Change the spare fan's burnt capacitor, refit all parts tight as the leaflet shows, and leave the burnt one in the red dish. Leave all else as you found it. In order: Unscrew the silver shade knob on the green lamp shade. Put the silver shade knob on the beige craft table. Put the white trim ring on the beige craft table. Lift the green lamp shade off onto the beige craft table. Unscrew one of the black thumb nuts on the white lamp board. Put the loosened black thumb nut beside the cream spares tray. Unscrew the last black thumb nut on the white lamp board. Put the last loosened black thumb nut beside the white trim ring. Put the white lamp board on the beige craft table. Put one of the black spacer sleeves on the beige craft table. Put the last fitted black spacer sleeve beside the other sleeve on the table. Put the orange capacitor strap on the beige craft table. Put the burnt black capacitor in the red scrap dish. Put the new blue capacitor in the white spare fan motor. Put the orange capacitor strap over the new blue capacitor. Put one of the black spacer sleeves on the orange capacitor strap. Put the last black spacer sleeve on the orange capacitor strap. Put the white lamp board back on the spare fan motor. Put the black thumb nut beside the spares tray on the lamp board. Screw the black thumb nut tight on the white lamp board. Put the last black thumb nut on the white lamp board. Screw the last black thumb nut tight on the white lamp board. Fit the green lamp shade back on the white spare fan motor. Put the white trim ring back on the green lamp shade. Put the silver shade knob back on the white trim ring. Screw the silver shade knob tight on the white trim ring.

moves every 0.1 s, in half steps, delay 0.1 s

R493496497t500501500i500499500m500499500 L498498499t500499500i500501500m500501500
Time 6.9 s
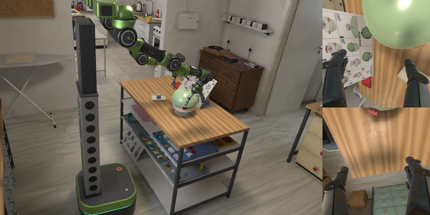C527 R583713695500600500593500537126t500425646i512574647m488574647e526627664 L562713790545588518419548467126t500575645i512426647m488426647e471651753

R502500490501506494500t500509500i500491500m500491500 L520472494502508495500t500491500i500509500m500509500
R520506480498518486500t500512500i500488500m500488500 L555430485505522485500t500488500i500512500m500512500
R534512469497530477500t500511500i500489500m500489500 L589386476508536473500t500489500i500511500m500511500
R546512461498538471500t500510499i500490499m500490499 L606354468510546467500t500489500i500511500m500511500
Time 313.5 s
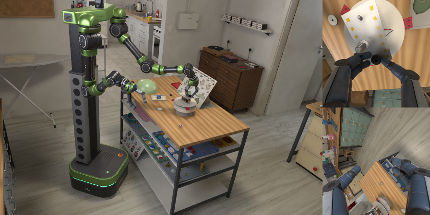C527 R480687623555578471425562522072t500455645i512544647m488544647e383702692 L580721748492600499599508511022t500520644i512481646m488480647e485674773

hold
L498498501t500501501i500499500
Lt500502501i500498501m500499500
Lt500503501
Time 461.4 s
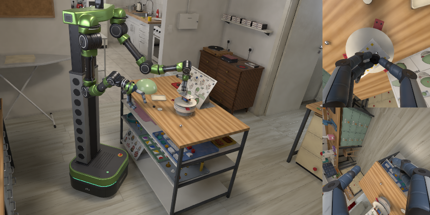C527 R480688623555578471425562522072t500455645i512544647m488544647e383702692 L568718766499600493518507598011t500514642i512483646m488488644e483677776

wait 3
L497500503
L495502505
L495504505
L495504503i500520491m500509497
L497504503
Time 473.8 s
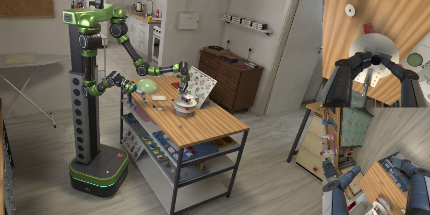C527 R480688623555578471425562522072t500455645i512544647m488544647e383702692 L566722767496600493553508584020t500520644i512483645m488482646e477683778

L499496502t500502501i500497501m500497500
L497498503502480499500i500497501
Lt500502501
hold
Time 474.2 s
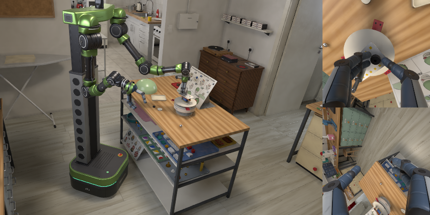C527 R480688623555578471425562522072t500455645i512544647m488544647e383702692 L567721767499600493519507598024t500521645i512480646m488479646e481679776

L498498501i500499500
Lt500496500i500504500m500504500
Lt500495500
L500500500500502500500t500495500i500504500m500504500
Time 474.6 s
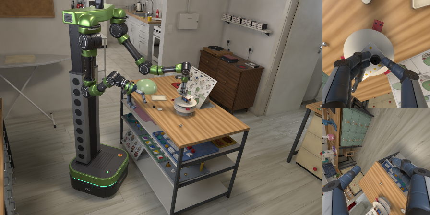C527 R480688623555578471425562522072t500455645i512544647m488544647e383702692 L566721767499600493518507598023t500520645i512481646m488480646e481679776

L498500501500504500500t500496500i500504500m500504500
Lt500493497i500505498m500505498
L498498501500504500500t500484493i500512496m500512496
L498498501500512500500t500479489i500516493m500516493
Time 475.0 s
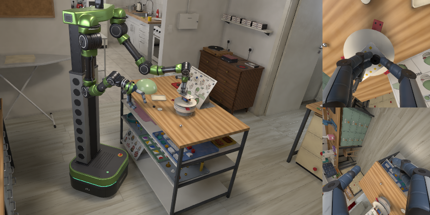C527 R480688623555578471425562522072t500455645i512544647m488544647e383702692 L567721767499600493520507598015t500516645i512484646m488484646e481679776

L499498498498554501500t500481491i500514494m500514494
L499498498498600501500i500514495m500515495
L499496498500636500500i500514495m500514495
L497498497499654498500i500515494m500515494
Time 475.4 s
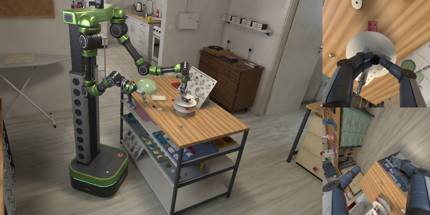C527 R480688623555578471425562522072t500455645i512544647m488544647e383702692 L567722767496600493549508587012t500515644i512486646m488485646e479681777

L497498497499660498500i500514494
L497496497499654496500
L498496499501614496500i500512495m500513495
hold
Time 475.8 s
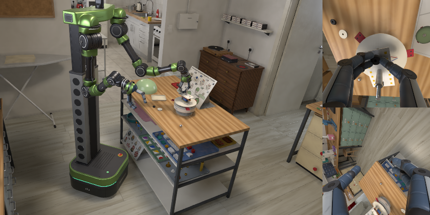C527 R480688623555578471425562522072t500455645i512544647m488544647e383702692 L567722766491600498597509522012t500516644i512486645m488486645e473686781

L496496499499530496500
hold
hold
hold
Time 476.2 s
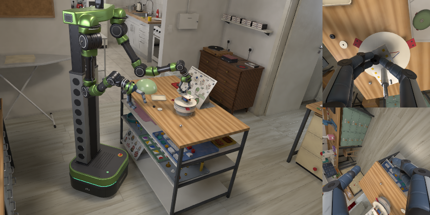C527 R480688623555578471425562522072t500455645i512544647m488544647e383702692 L567722766493600500600507502012t500516644i512486645m488486646e471688783

hold
L496496501500498500500t500486494i500509496m500510496
L496498501500490500500t500495498i500503499m500503499
L494498502501458502500t500501500i500499500m500499500
L494498502501424502500t500502500i500498500m500498500
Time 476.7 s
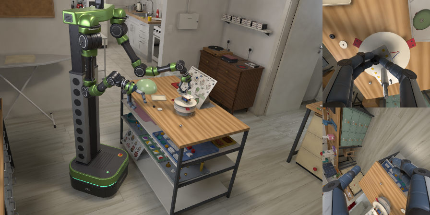C527 R480688623555578471425562522072t500455645i512544647m488544647e383702692 L567722766493600500600507503013t500516644i512486646m488485646e471688783

L496498501500396500500t500502500i500497500m500497500
L497498503500382500500t500501500i500497500m500497500
L499496502502378499500
L499496502502378499500t500500499
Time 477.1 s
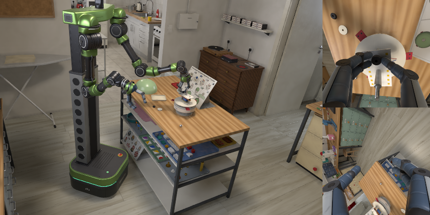C527 R480688623555578471425562522072t500455645i512544647m488544647e383702692 L566722766493600496587508548020t500520645i512483646m488482646e473686780

L499496502502376499500
L498498501502382499500
L499498502502414499500
L499498502502450499500t500500501i500498500m500499500
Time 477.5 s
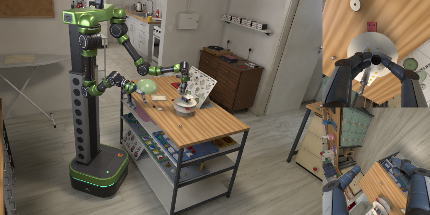C527 R480688623555578471425562522072t500455645i512544647m488544647e383702692 L566722766497600493539508592021t500520644i512482646m488481646e479681777

Lt500501501i500497500m500498500
Lt500502501
Lt500502501i500498501m500498501
hold
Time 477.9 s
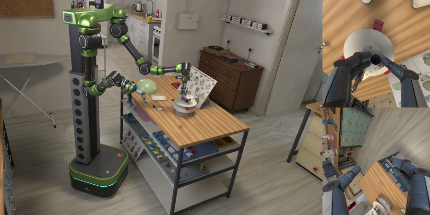C527 R480688623555578471425562522072t500455645i512544647m488544647e383702692 L567721767499600493518507598024t500521645i512480646m488480646e481679776

L498498501t500497501i500503501m500503501
L498498501500502500500t500496500i500505500m500505500
Lt500495500i500505500m500506500
L498498501500504500500t500496499i500503499m500503499
L498498501500504500500t500488496i500508497m500509497
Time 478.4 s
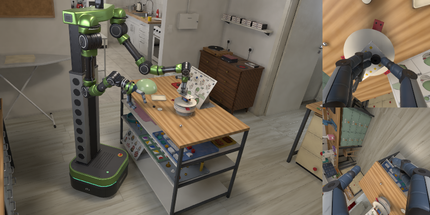C527 R480688623555578471425562522072t500455645i512544647m488544647e383702692 L567721767499600493519507598019t500519646i512483647m488483647e481679776

L498498501500504500500t500482492i500513495m500514495
L498498501500512500500m500513495
L498498499500552500500i500513496m500513495
L499498498500600500500i500512496
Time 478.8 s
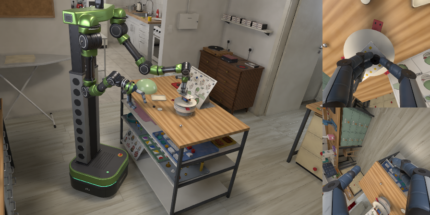C527 R480688623555578471425562522072t500455645i512544647m488544647e383702692 L567722767498600493521507597013t500516644i512485646m488485646e481679776

L499498498500636500500t500485494
L498498499499654498500m500511496
L498498499499660498500t500485494i500511496
L498498499499654496500i500510496
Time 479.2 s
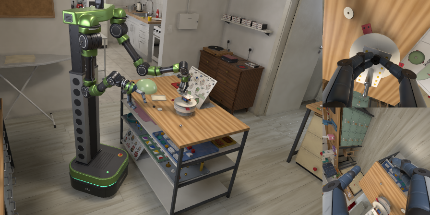C527 R480687623555578471425562522072t500455645i512544647m488544647e383702692 L567722766493600495573508568013t500516645i512486646m488486646e476684779

L498498499499614496500t500485494m500510496
L498498499499568496500t500486494i500509496
Li500509497m500509497
Lt500486495
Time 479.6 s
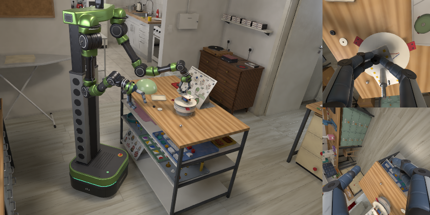C527 R480688623555578471425562522072t500455645i512544647m488544647e383702692 L567722766492600500599508507013t500516645i512486646m488486646e472687782

hold
L496498501
hold
Lt500490496i500507497m500507497
L496498501500498500500t500497499i500502499m500502499
L496498501500490500500t500501500i500499500m500499500
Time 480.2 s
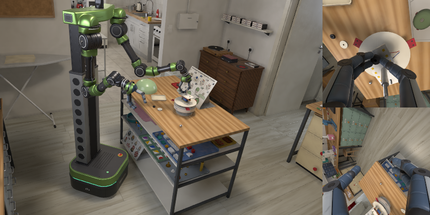C527 R480688623555578471425562522072t500455645i512544647m488544647e383702692 L567722766493600500600507502013t500516645i512486646m488485646e471688783

L496498501500458500500t500502500i500498500m500498500
L497498503500424500500t500503500i500497500m500497500
L497500503500398500500t500503500i500496500m500496500
L499498502502384499500i500496500
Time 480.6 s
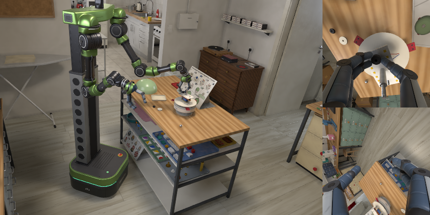C527 R480687623555578471425562522072t500455645i512544647m488544647e383702692 L567722766493600498598508519019t500520645i512484646m488483646e472687782

L499498502502378499500
L499496502502376499500i500498500m500498500
L499498502502376499500t500501500m500498500
L499498502502384499500i500499500
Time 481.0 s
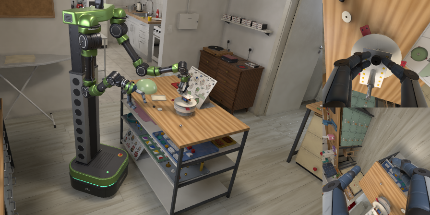C527 R480688623555578471425562522072t500455645i512544647m488544647e383702692 L566722767495600494567508574024t500522645i512480646m488480646e476684778

L499496502502414499500
L499496502
Li500499500
hold
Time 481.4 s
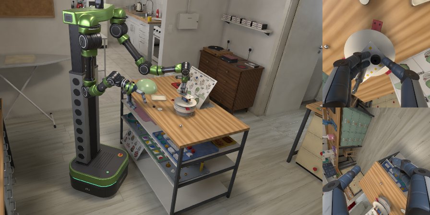C527 R480688623555578471425562522072t500455645i512544647m488544647e383702692 L567722767498600493521507597026t500522645i512479646m488479646e481679776

hold
hold
Lt500496500i500503500m500504500
L498498501500502500500t500495500i500504500m500505500
hold
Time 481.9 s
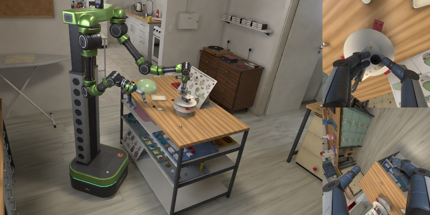C527 R480688623555578471425562522072t500455645i512544647m488544647e383702692 L567721767498600493519507598025t500522645i512479646m488479646e481679776

L498498501500504500500t500496500i500504500m500504500
L498500501500504500500t500499500i500501500m500501500
L498500501500514500500t500490496i500507498m500508497
L498500499500552500500t500481491i500513495m500515494
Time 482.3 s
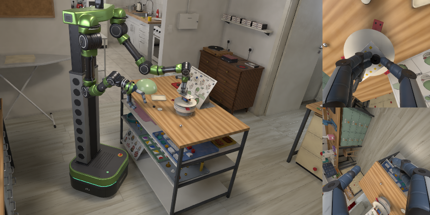C527 R480688623555578471425562522072t500455645i512544647m488544647e383702692 L567721767498600493520507598017t500518646i512483646m488483647e481679776

L499498498500600500500t500478489i500516494m500518493
L499498498499636498500t500480490i500513494m500516493
L499498498499654498500t500480491i500513495m500516494
L497498497499660498500t500481491
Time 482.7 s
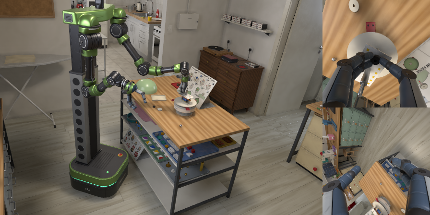C527 R480688623555578471425562522072t500455645i512544647m488544647e383702692 L567722767495600494557508582013t500515644i512486645m488485646e477683778

L497496497499654496500i500512495m500515494
L498496499499614496500
hold
L498496501499530496500
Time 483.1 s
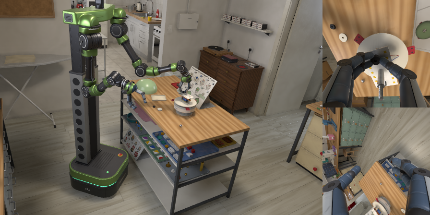C527 R480688623555578471425562522072t500455645i512544647m488544647e383702692 L567722766492600499599508515013t500516644i512486645m488485646e472687782

hold
hold
hold
L496498501500500500500
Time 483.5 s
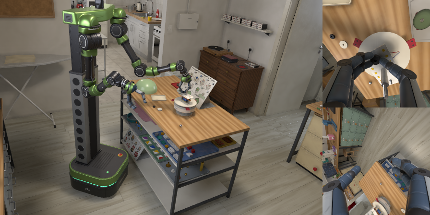C527 R480688623555578471425562522072t500455645i512544647m488544647e383702692 L567722766493600500600507502013t500516644i512486645m488485646e471688783

Lt500485494i500509497m500511496
L496496501500498500500t500495498i500503499m500504499
L496498501500490500500t500501500i500499500m500499500
L496498501500458500500t500502500i500498500m500498500
L496498501500424500500t500503500i500497500m500497500
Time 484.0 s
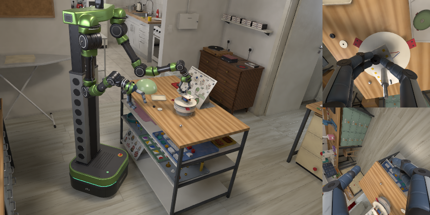C527 R480688623555578471425562522072t500455645i512544647m488544647e383702692 L567722766493600499600507505016t500518644i512485645m488484646e471688783

L497498503500396500500i500497500
L499500502500384500500
L499498502502380499500
L499498502502378499500
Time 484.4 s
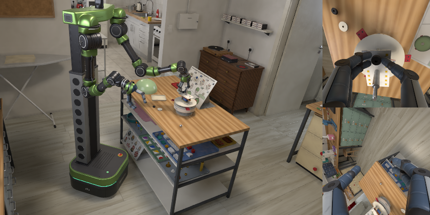C527 R480688623555578471425562522072t500455645i512544647m488544647e383702692 L567722766494600495583508555021t500520645i512482645m488482646e473686780

L499496502502376499500
L497496503502382499500i500499500m500498500
L499496502502414499500t500501501i500498501m500497500
L499498502502450499500t500502501i500497501
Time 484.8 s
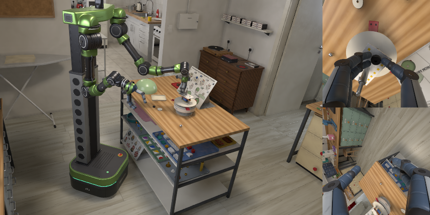C527 R480688623555578471425562522072t500455645i512544647m488544647e383702692 L567722767498600493532508594022t500520644i512481646m488481646e479681777

hold
hold
Lt500501500
hold
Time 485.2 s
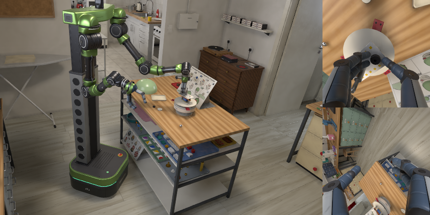C527 R480688623555578471425562522072t500455645i512544647m488544647e383702692 L567722767499600493518507598026t500522645i512479646m488479646e481679776

Lt500496500i500504500m500504500
L498498501500502500500t500495500
Li500505500m500504500
L496498501500504500500t500496500i500504500m500504500
Lt500493497i500505498m500505498
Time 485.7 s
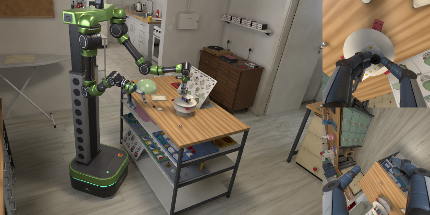C527 R480688623555578471425562522072t500455645i512544647m488544647e383702692 L567722767499600493519507598018t500518645i512483647m488482646e481679776

L496498501500504500500t500484493i500512495m500511496
L498498501500512500500t500481491i500514494m500514494
L498496499500554500500t500483492m500513495
L499496498498600501500t500482492i500514495m500514495
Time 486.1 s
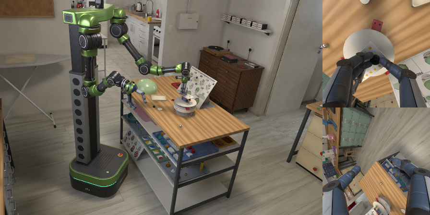C527 R480688623555578471425562522072t500455645i512544647m488544647e383702692 L567722767498600493523507597013t500515644i512485645m488485646e481679776

L498496499500636500500t500482491m500514494
L498496499499654498500
L497496497501660498500m500514495
L497496497501654496500
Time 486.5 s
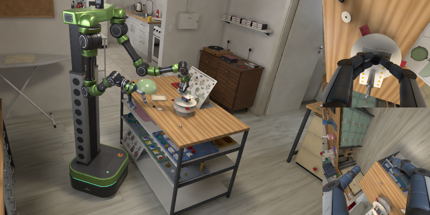C527 R480688623555578471425562522072t500455645i512544647m488544647e383702692 L567722766493600495580509559012t500516644i512486645m488485645e475684779

L498496499501614496500
L498496499499566496500
hold
hold
